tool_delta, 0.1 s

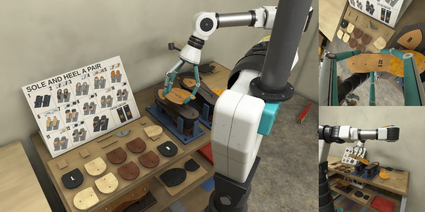R 51 613 840, -38 88 -28, 69 47 55, 81, tips 0 -45 199, 37 16 199, -46 29 200. Base. Camera 823, 0 62 78, 100 0 0

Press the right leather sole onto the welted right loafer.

R496500501488492482485t500504500i494502500m515489498 B500500500
